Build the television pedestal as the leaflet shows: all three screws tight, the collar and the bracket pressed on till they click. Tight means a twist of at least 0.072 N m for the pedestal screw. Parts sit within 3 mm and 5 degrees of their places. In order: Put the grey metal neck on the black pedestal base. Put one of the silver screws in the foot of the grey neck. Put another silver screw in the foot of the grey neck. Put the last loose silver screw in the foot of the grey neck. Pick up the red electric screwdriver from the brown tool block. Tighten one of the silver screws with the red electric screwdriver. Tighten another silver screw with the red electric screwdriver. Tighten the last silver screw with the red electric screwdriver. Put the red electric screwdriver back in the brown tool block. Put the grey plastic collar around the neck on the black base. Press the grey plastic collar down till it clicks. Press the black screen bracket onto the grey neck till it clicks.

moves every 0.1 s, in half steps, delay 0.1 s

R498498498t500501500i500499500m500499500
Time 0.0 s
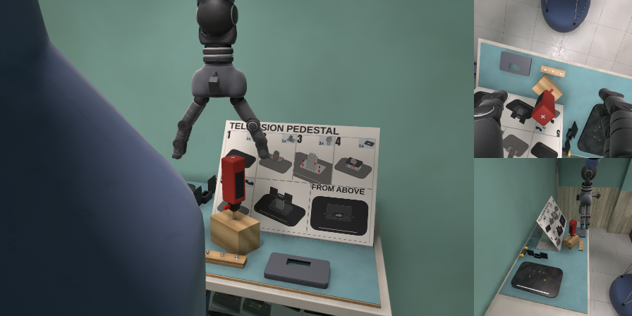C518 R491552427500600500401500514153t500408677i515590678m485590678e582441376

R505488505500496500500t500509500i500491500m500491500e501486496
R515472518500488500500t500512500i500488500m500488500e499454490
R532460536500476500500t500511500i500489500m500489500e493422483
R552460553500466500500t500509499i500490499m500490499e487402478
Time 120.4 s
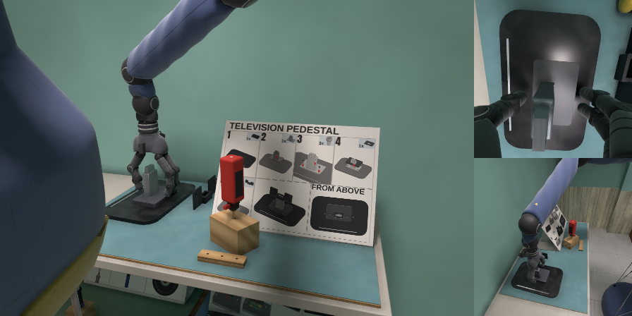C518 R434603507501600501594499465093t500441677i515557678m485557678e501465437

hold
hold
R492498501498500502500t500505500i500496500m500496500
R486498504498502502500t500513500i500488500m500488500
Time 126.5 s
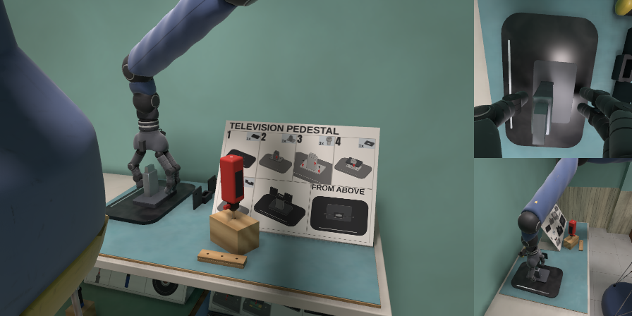C518 R434599507501600501594500465091t500443677i515557678m485557678e503460436

R502414498
R500426498
R497446496
R499472496
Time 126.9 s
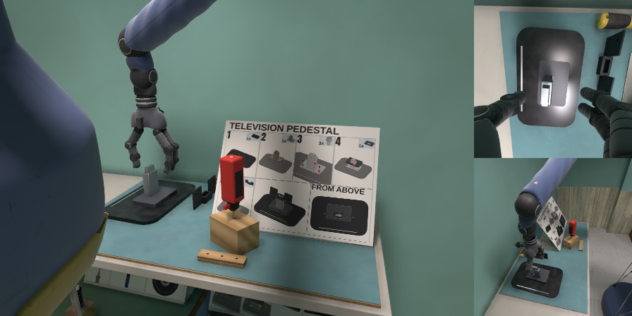C518 R435582506501600501594500465094t500441677i515557678m485557678e505450435

hold
hold
hold
R520482501t500505500i500496500m500496500
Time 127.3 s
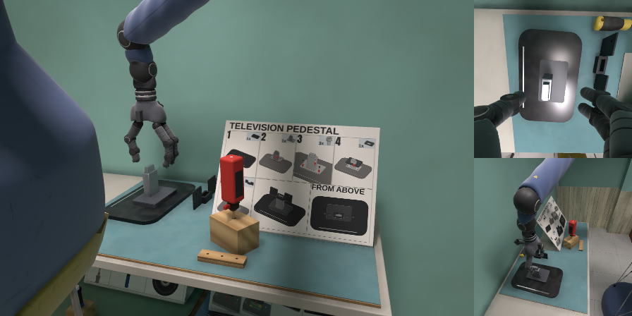C518 R435581506501600501594500465094t500441677i515557678m485557678e505450435

R547470505t500512500i500488500m500489500
R578478506t500512500m500489500
R594502504498502500500t500511500i500488500m500488500
R600530505t500511500i500488500m500488500
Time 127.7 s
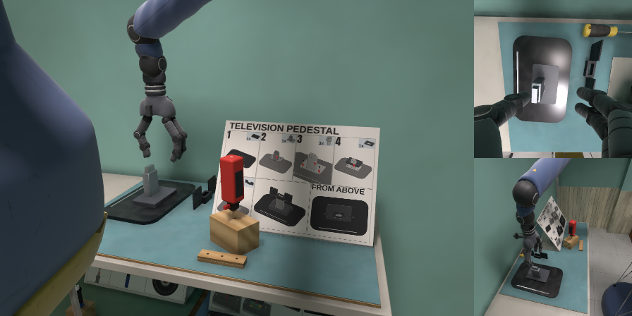C518 R447577507501600501594499465073t500452677i515547678m485548678e516447432

R594550504t500512500i500488500m500488500
R585554503500502500500t500502499i500498499m500498499
R577548502t500511497i500492498m500491498
R555542500t500502500i500498500m500498500
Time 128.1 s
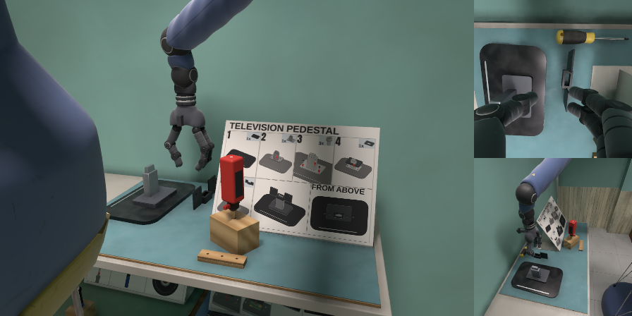C518 R468588509500600500593500463054t500461676i515537678m485538678e527453429

R530536497t500512498i500491499m500490499
R512522498t500500502i500499501m500499501
R502510500t500506499i500495499m500495499
R496502501500500500500t500496502i500501501m500502501
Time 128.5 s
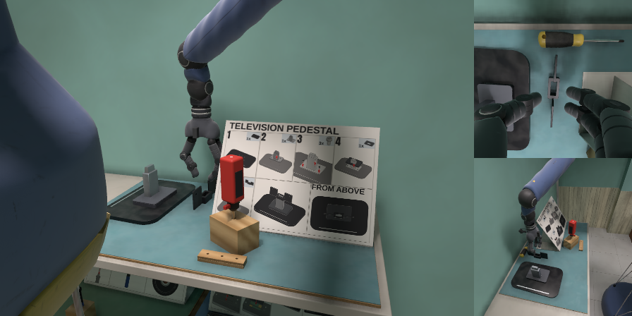C518 R474595509500600500593500463040t500469676i515532677m485531678e529457429

Rt500497501
Rt500496501
Rm500501500
R499498496
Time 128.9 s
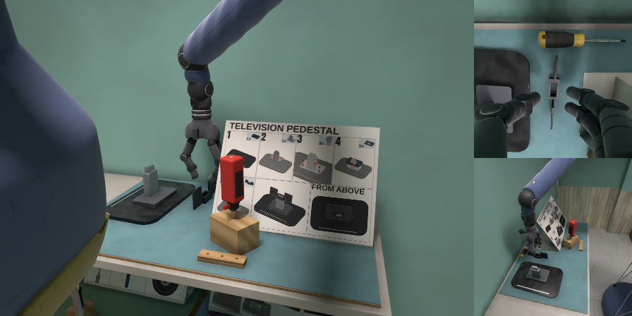C518 R474595509500600500593500463044t500466677i515532678m485532678e529457429

R501510494
R501524492500502500500
R499536492
R495540497e487530508
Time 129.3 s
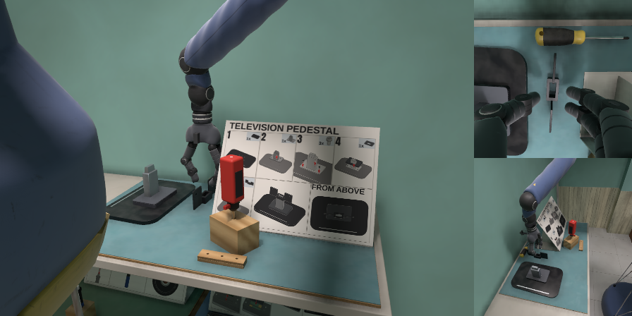C518 R474600508500600500593500462044t500466677i515532678m485533678e529461429

R495542497e485532508
R497540496e487534506
R502536498
R502530500
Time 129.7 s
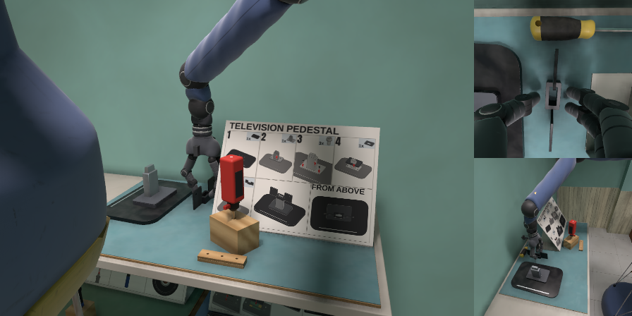C518 R474609508500600499593500462044t500466677i515532678m485533678e527466430

R500520498
hold
hold
R498502498t500509500i500492500m500492500
Rt500512500i500488500m500488500
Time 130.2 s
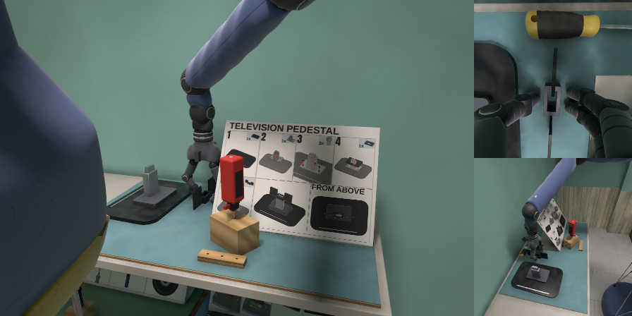C518 R475612508500600500593500462044t500466677i515532678m485532678e526468430

Rt500512500i500488500m500488500
R499504496t500505500i500497500m500497500
R499504496500500500500t500510497i500494498m500494498
Rt500519492i500487495m500487495
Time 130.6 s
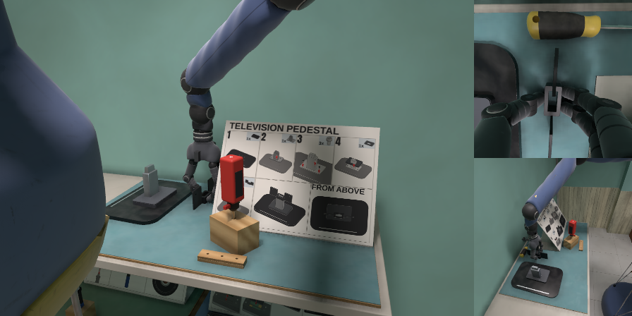C518 R474612508500600500593500462026t500475677i515523678m485523678e527468430

R501498496t500525489i500481493m500481493
R499490496
R497478496i500481493m500481493
R495468497t500523490
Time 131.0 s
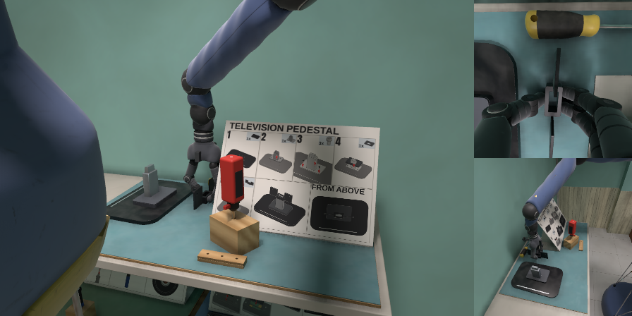C518 R475611508500600500593500462022t500478676i515522677m485522677e527467430

R496464499
R496468499
R498478498
hold
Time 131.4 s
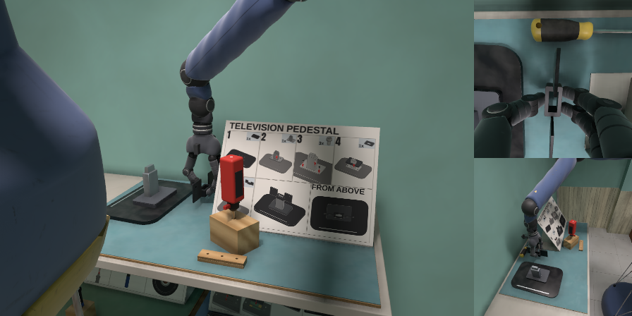C518 R474605508500600500593500462022t500478676i515522677m485522677e528463429

hold
hold
R480478499
R462456500
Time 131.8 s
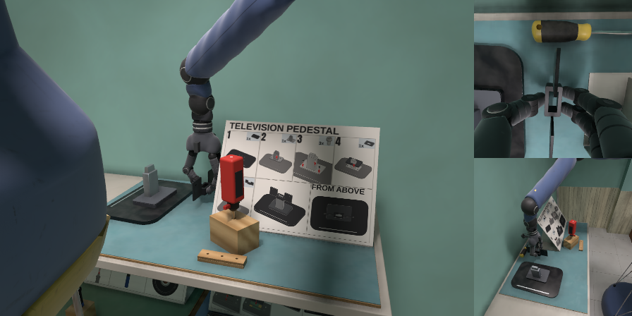C518 R474605508500600500593500462022t500478676i515522677m485522677e528462430

R445436500
R437428497500498498500
R429424501
R424428503
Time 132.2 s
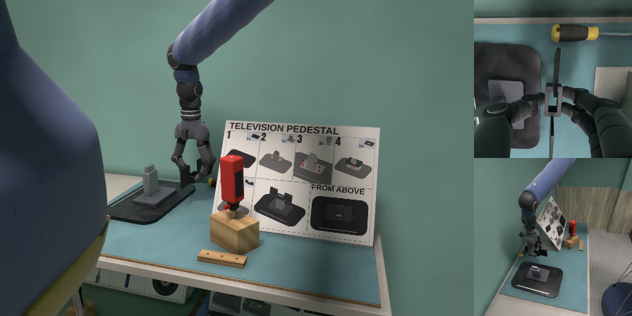C518 R462591508500600500593500463022t500478676i515522677m485522677e521454431

R418440504
R411454499498500498500
R407464500
R415476499500498498500
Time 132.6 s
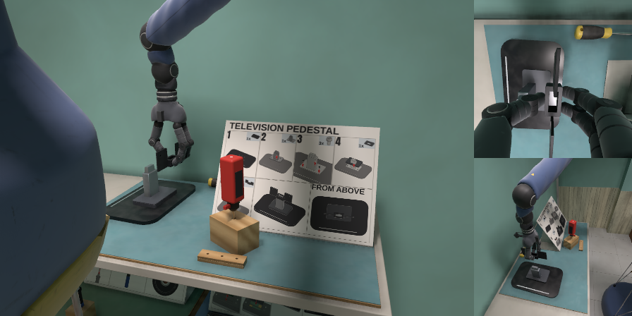C518 R444579509501600499593499463022t500478676i515522677m485522677e508449434

R433492498e439502511
R453504497
R475508498
R493504497
